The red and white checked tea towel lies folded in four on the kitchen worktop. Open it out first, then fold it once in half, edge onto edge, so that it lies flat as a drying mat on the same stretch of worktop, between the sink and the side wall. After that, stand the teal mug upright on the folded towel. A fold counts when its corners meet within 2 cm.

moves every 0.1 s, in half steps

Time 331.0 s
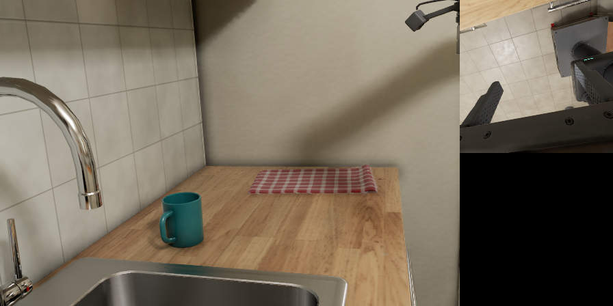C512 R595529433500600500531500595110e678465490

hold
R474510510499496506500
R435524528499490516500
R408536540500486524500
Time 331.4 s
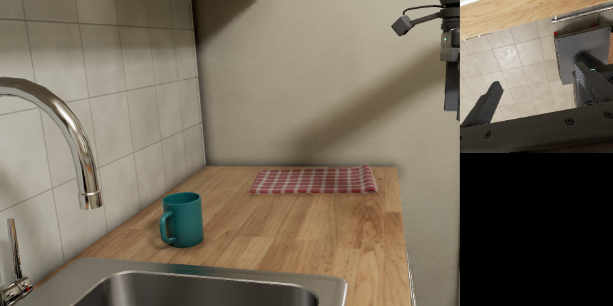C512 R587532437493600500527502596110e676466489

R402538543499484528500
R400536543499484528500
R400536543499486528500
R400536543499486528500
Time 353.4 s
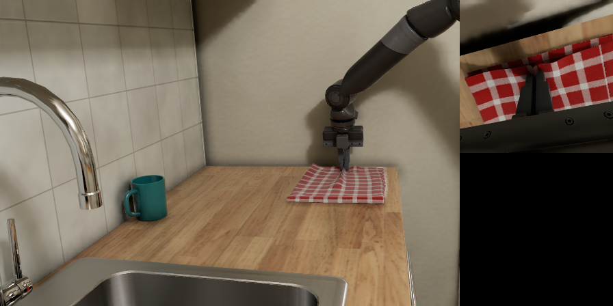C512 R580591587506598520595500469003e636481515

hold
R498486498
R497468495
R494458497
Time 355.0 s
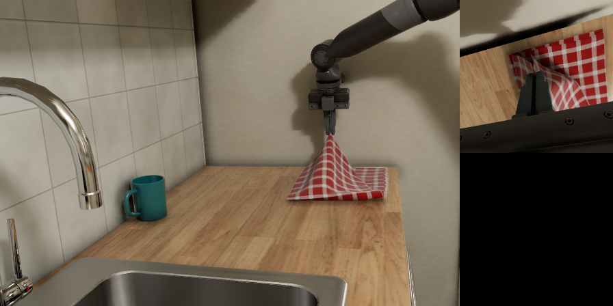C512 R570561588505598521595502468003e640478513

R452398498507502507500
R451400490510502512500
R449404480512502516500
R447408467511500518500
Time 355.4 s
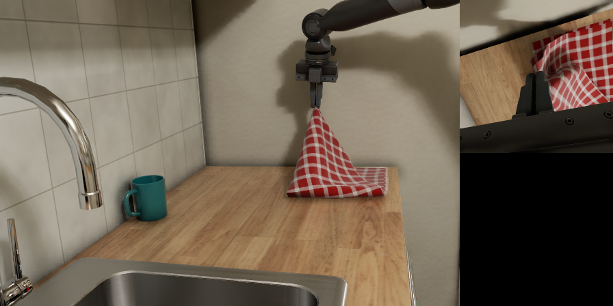C512 R559540585497596528594513468003e641477510

R446412459511500518500
R444420444511502520500
R444430434509502520500
R446442422507500521500
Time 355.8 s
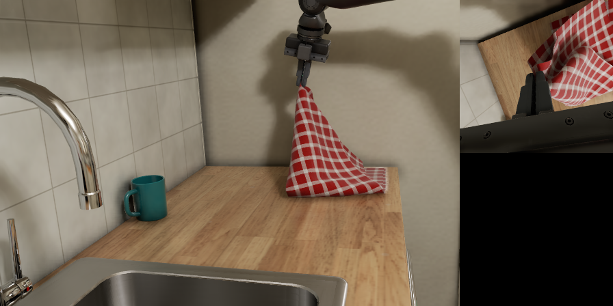C512 R548524573484592535591528468003e644475505

R449454413505500519500
R453470403500500514500
R454484399495500507500
R458500398494500501500
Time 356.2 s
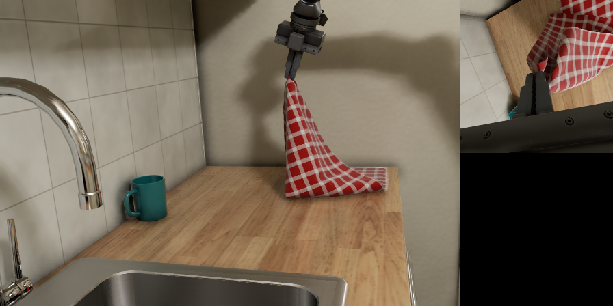C512 R538519553476591534588535468003e646474499

R460512396494500499500
R466524397493502493500
R468532398490502486500
R472544400491500482500
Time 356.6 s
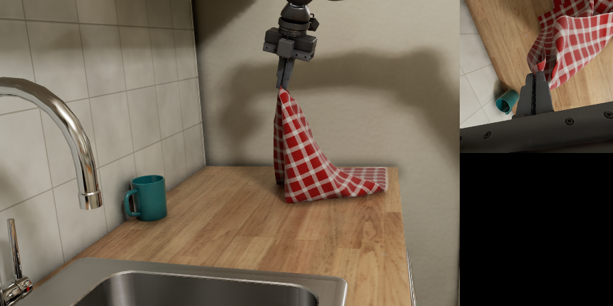C512 R531523534481594530589529465003e639477494

R475550405493500481500
R479558407493502481500
R480564412495502481500
R483568416497500481500
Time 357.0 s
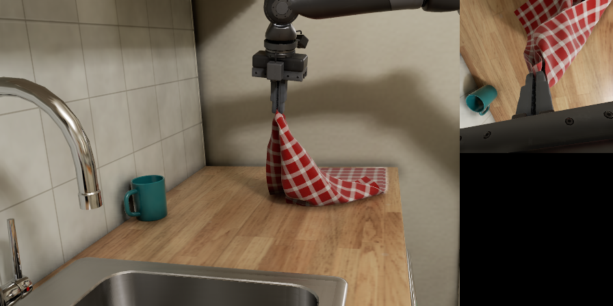C512 R526535514495596526592515464003e629484488

R485574419497500481500
R488576421499502484500
R490580425500502486500
R489584429
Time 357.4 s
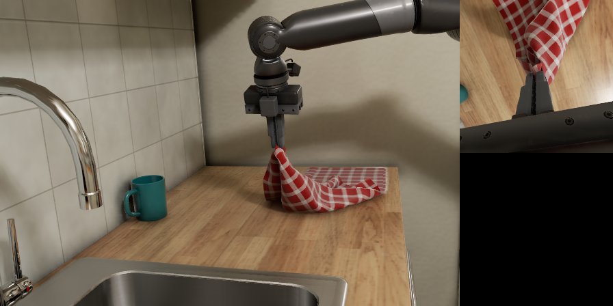C512 R523553496508596525593502463003e620493481

R490586436
R493580442500502500500
R496574451
R497568459
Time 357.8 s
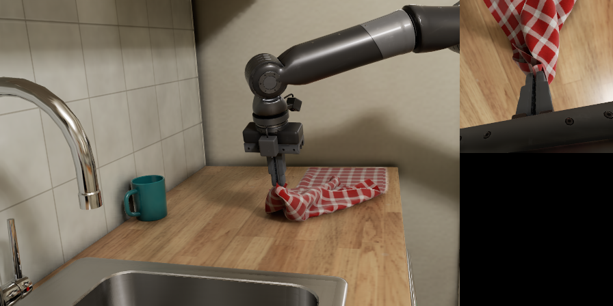C512 R522570484508596526592502462003e616498475

R498562461500500500500
R498562465
R497558469
R499536480
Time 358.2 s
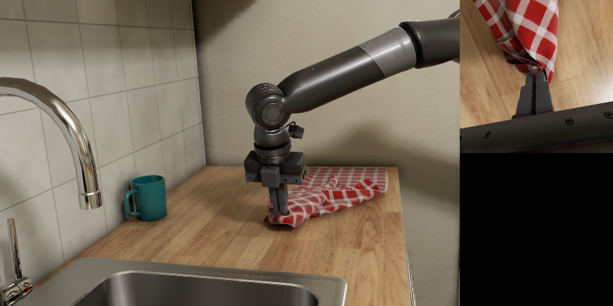C512 R521582477508596526592502462003e614502470

R499512492500502500500
hold
R500498502500500500500
hold
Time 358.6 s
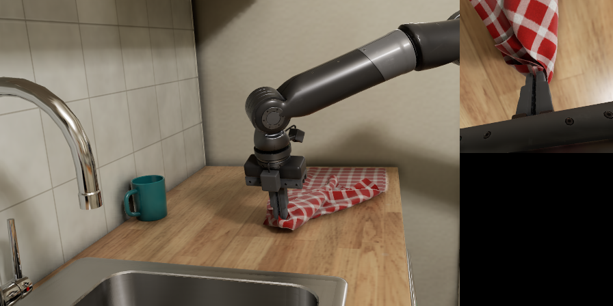C512 R521583477508596526592502461003e613503470

hold
hold
R500500500500500500537
hold
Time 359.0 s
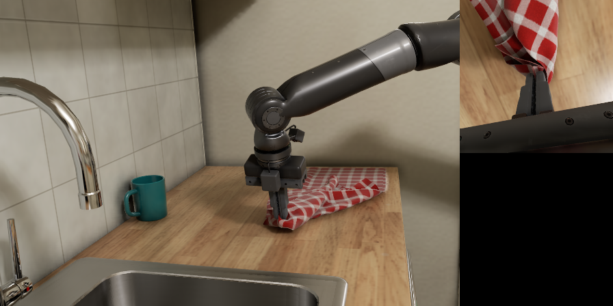C512 R521583477508596526592502462003e613503470

hold
hold
hold
hold
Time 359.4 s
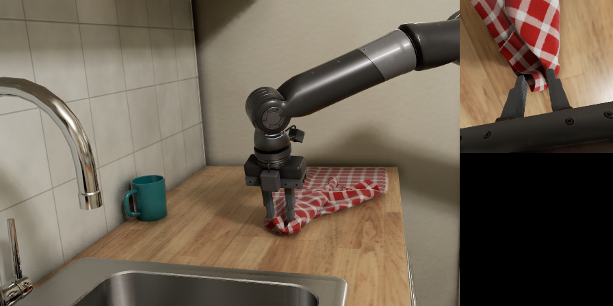C512 R521583477508596526592502462031e613503470

hold
hold
R500494500500500500511
R502466500
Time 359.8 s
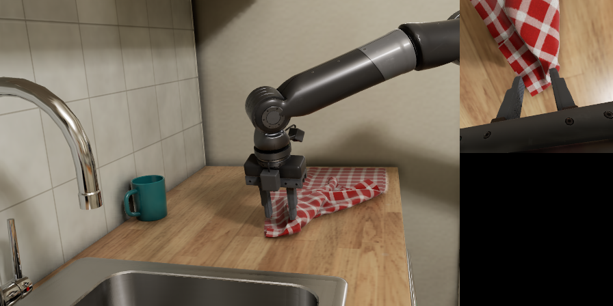C512 R521583477508596526592502462040e613503470

R504436503500498500515
R508432511496492499500
R517448521494484499500
R527464531490474500500
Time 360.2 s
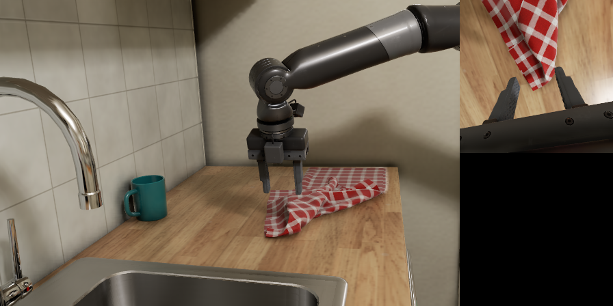C512 R523570479507597524594501467055e617497473

R535476534488468500500
R536480540486468500500
R536482538486468498500
R536482540486466498500
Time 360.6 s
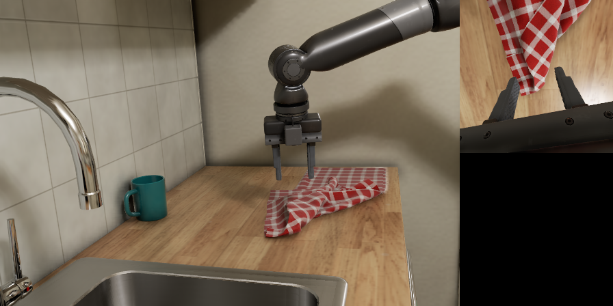C512 R532566488502599515600499493055e627487481

R536482538486466500500
R538482541486466500500
R538482539486466500500
R538482539486468500500
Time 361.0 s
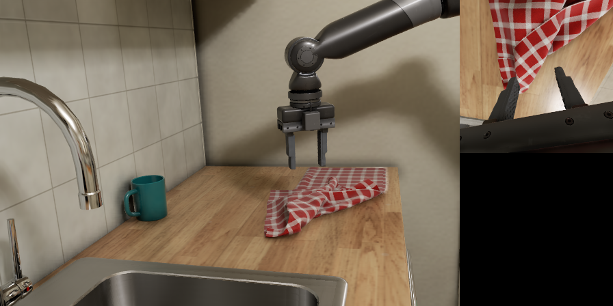C512 R539562496500600505598500518055e636480489

R535482536488470498500
R522490524492480499500
hold
hold
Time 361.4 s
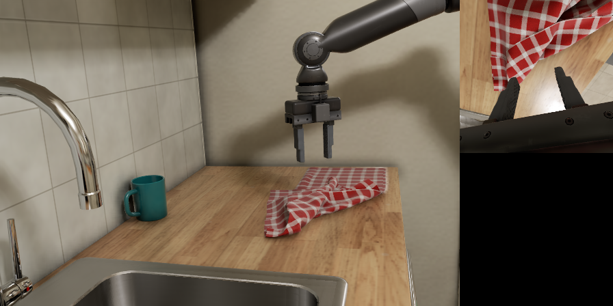C512 R543560500500600500595500530055e640477494

hold
R487506496500484500500
R475514490500468500500
R470520487500462500500
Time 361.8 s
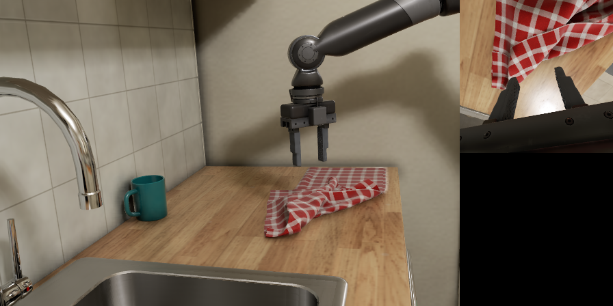C512 R540562499500600500590500543055e638478494

R470518485500462500500
R470518487500460500500
R468518487500460500497
R470518487500462500500
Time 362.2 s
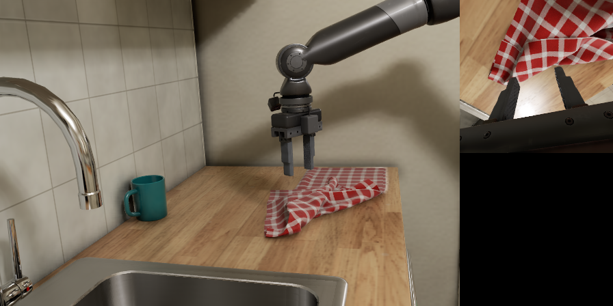C512 R534566496500600500576500565055e631482494

R470518485500462500500
R470516487500462500500
R470518487500460500500
R470518487500460502500
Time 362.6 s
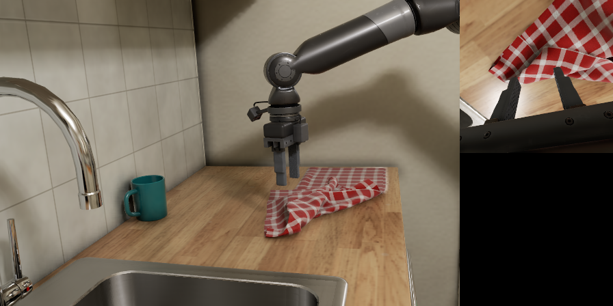C512 R527570493500600500552500586052e625487495

R470518487500462502500
R470518487500462500500
R468518487500462500500
R468520487500462500500
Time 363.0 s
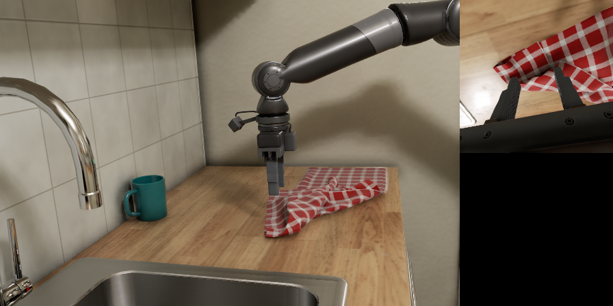C512 R520574490500600500526500597052e618492496

R472520487500462500500
R478530488500470500500
R484542487500482500500
R492550489500492500500
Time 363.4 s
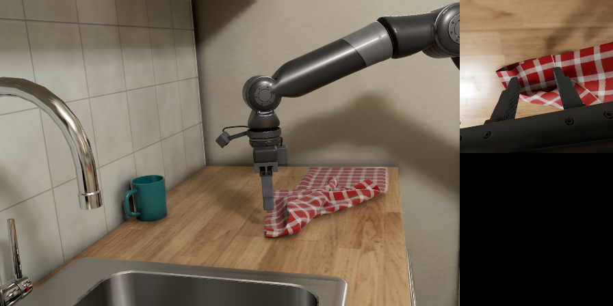C512 R516581487501600500507500600052e613498496

R499550492
R503544496
R505534497
R504518499500500502500
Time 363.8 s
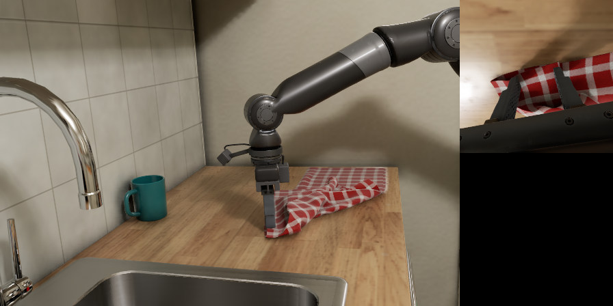C512 R516590486500600500507500600052e611500495

hold
hold
hold
R500508500
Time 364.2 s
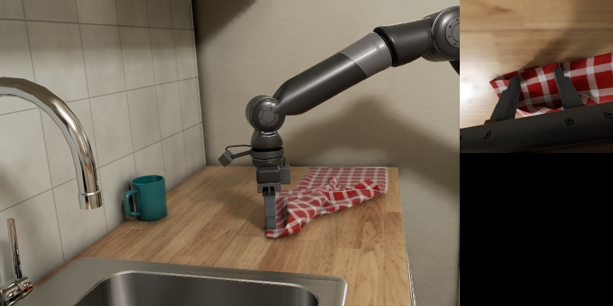C512 R517590486500600500507500600052e611500495

R500516500
R500514500
R500506500500500500497
hold
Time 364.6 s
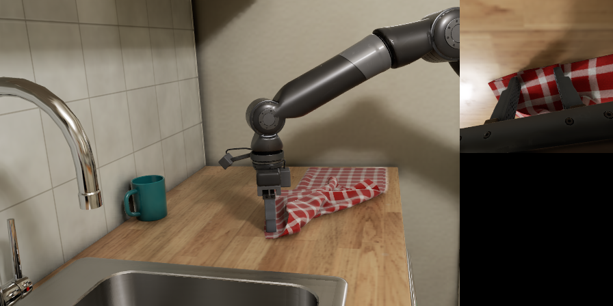C512 R517591486500600500507500600052e611500495

hold
R500506500500500500508
R500506500500500500490
hold
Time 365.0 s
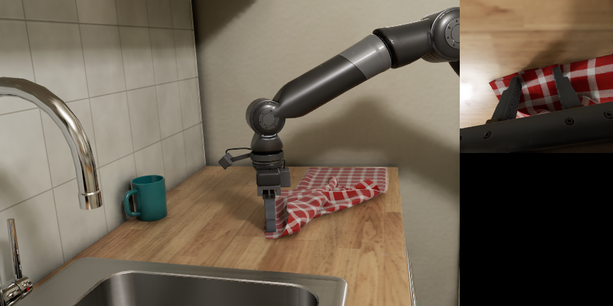C512 R517591486500600500507500600049e611500495

hold
hold
hold
R502506500500500498507
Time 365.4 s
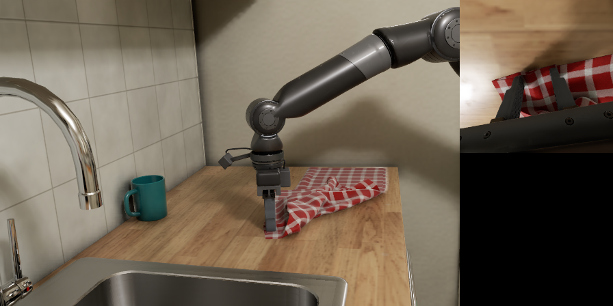C512 R516591486499600500507500600041e611500495

hold
hold
hold
R500506500
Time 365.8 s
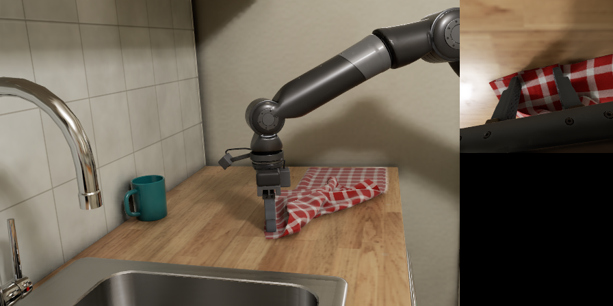C512 R517591486500600500507500600049e611500495

hold
hold
R500504500
R500502500500500500490
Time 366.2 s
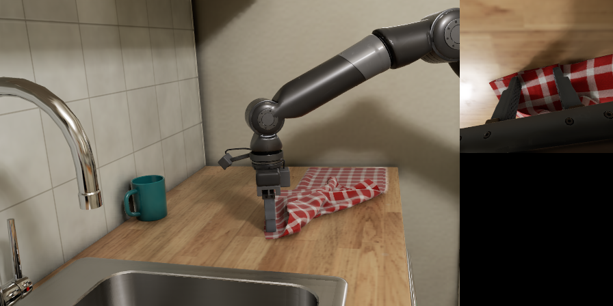C512 R516591486500600500507500600050e610500495

R501500496500500500490
R501500492500500500490
R500502488500500500490
R500502488500500500490
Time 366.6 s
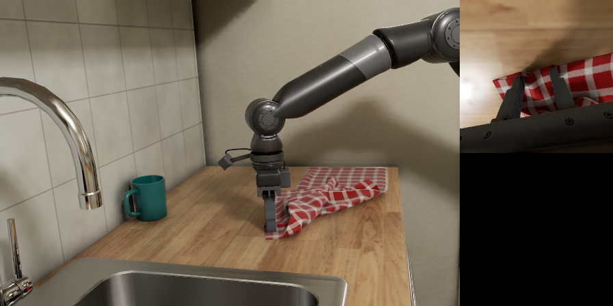C512 R517591485500600500507500600040e611500495

R500502488500500500490
R500502488500500500490
R500502490500500500490
R500502490500500500490
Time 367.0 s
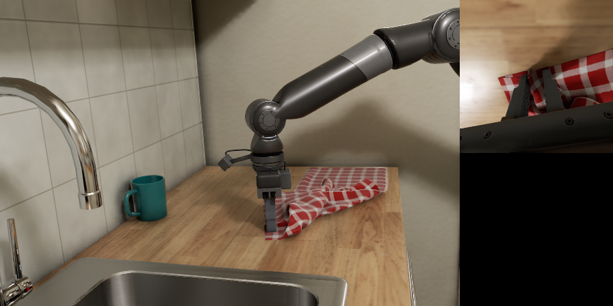C512 R516591482500600500507500600020e610500494

R499502494500500500490
R501502496500500500490
R500502500500500500493
R500504500498500500494
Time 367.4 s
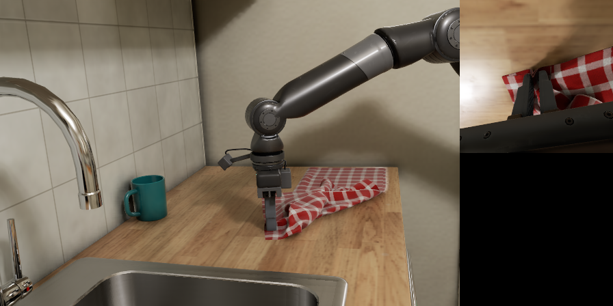C512 R516591482500600500507500600010e611500493

R500506500498500500495
R500506500500500500495
R500506500500500500495
R500502498
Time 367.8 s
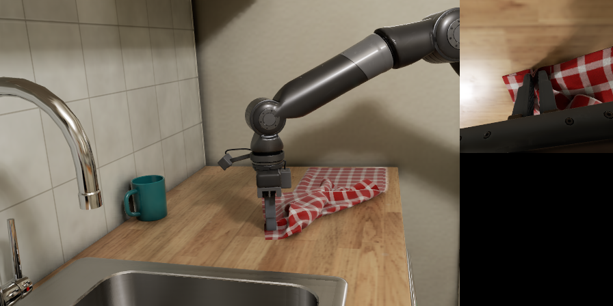C512 R516591482500600500507500600009e611500493

R503484496
R505464495
R505450495
R505450497
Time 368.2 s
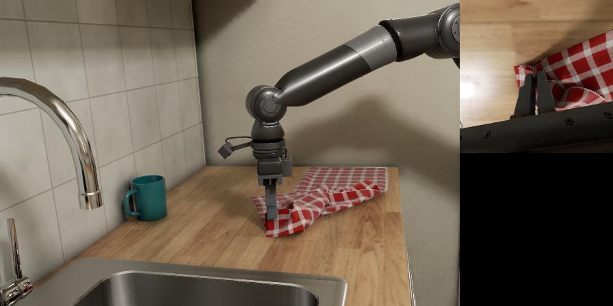C512 R517583481500600500507500600006e613498493

R502466498
hold
hold
hold
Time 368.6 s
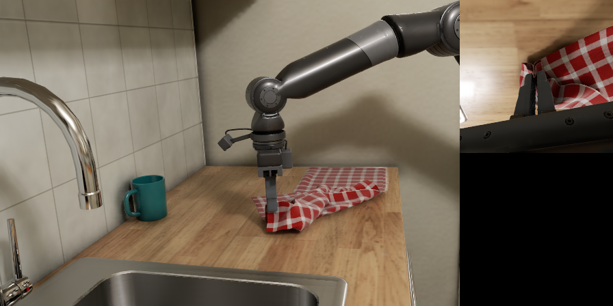C512 R517580481500600500507500600006e614497493

hold
R517486484502510502500
R533474469503518505500
R546476457503522505500
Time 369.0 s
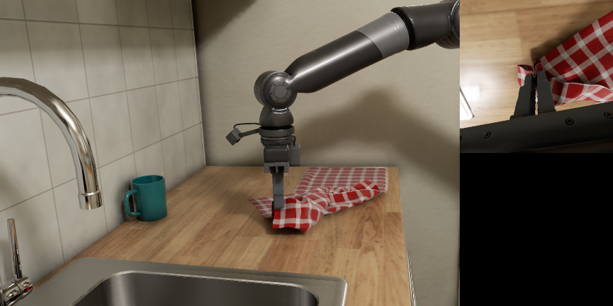C512 R522577477498600501515499599006e617493491

R547492457503524505500
R548504453503524505500
R546512455503524505500
R542520456503524505500
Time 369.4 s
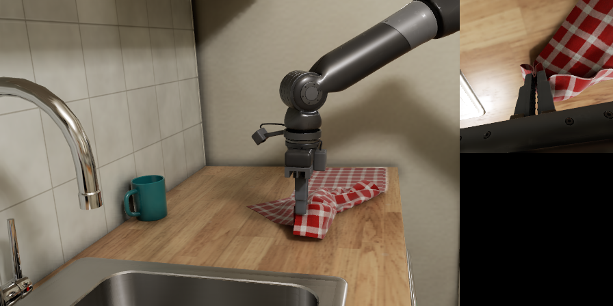C512 R532579467495600504533498595006e626487485

R537524457503524505500
R533528461501522504500
R528528464501518504500
R518516477502512502500
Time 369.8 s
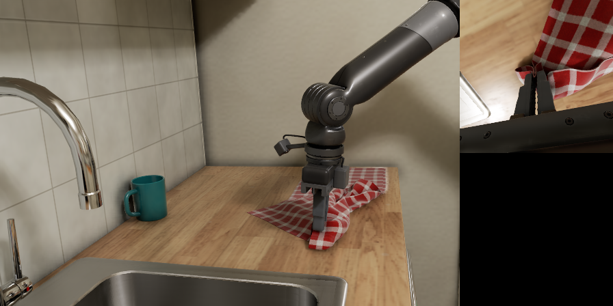C512 R538584459492599507546497589006e630485480

R508504491
hold
hold
hold
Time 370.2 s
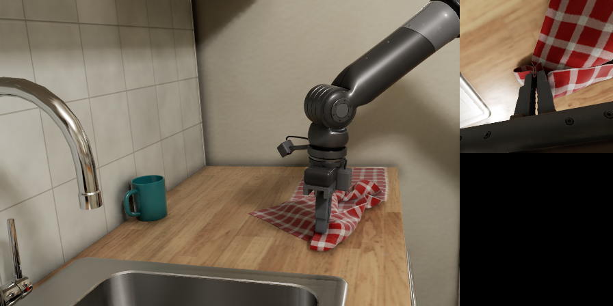C512 R539584459492599507547497588006e631484479

hold
R500500500
R500500500500500500534
hold
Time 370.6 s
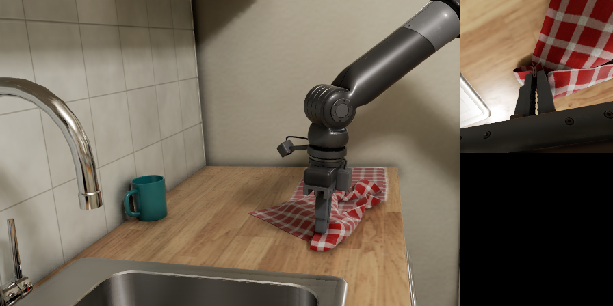C512 R539584459492599507547497588006e631485479

hold
hold
hold
hold
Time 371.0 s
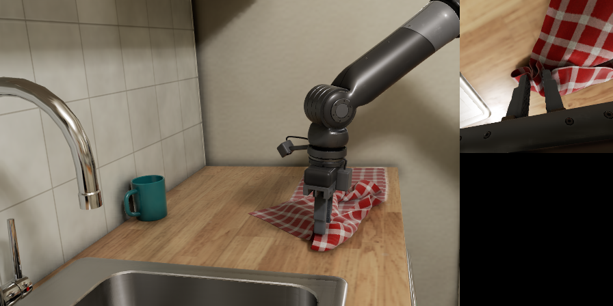C512 R539584459492599507547497588025e631485479

hold
hold
hold
hold
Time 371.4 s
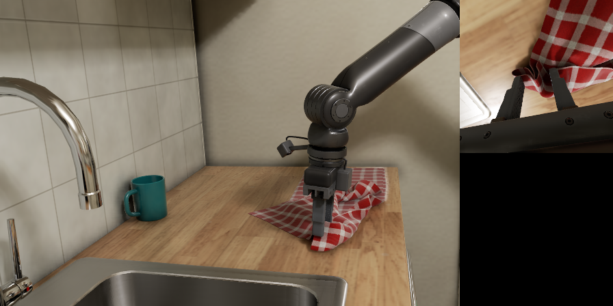C512 R539584459492599507547497588040e631485479

R500494500500500500511
R500466502
R499438508500500500515
R500432526498504500500
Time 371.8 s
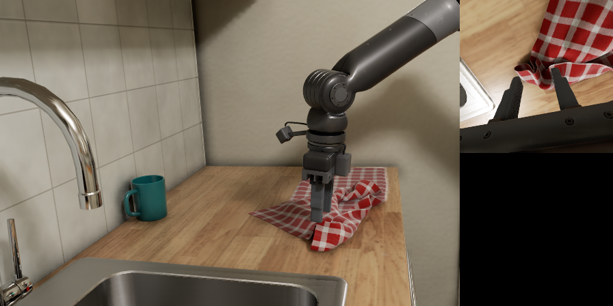C512 R538576460492599507547497588049e633483480

R498446548498510498500
R496462574496516497500
R497474591496520497500
R498478601496522497500
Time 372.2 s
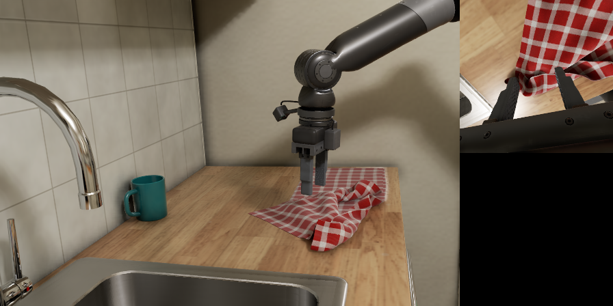C512 R538568476495600505558499582055e635480486

R496480601496522497500
R496482601497522495500
R496480601496520497500
R496480601496520497500
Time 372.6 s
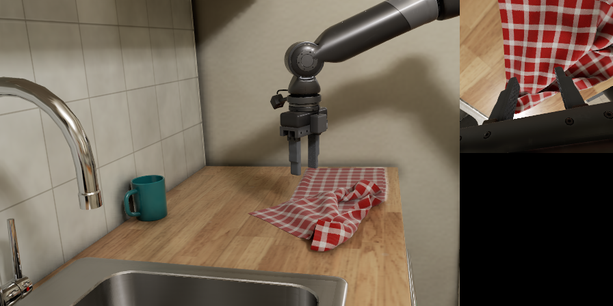C512 R537564498497600503569500572055e635480493

R496480601496522497500
R496482601497522495500
R497482595496520497500
R499488559
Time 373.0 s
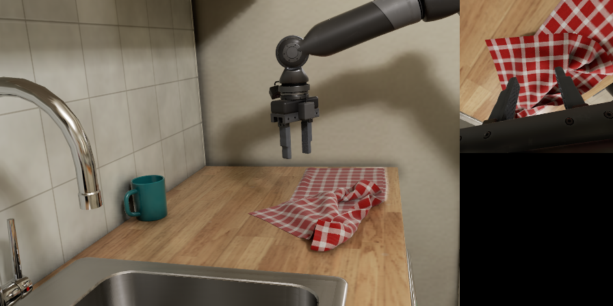C512 R536560517500600500579500561055e633481500

R501494520498504500500
hold
hold
R470532495502508500500
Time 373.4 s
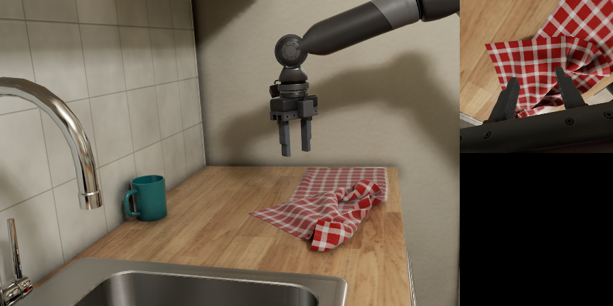C512 R536560518500600500580500560055e633481501

R445566491502514500500
R433584489500518498500
R437576490500516500500
R443576491500510502500
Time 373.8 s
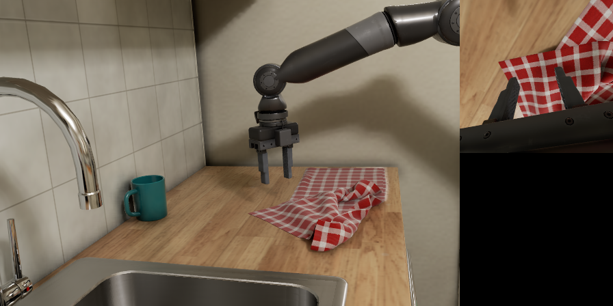C512 R522577516501600500586499550055e619492500

R453570492500504502500
R462562494
R468554495
R482542497
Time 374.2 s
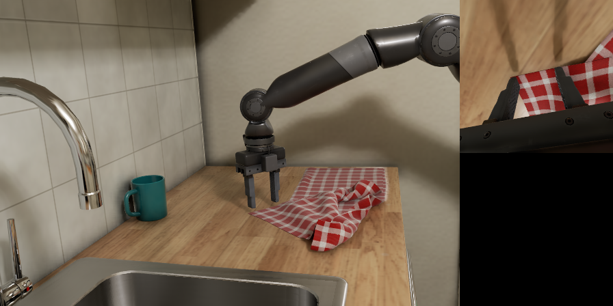C512 R514590515500600500587500549055e610501500

R492532499
R498516500
hold
R500508500500500500490
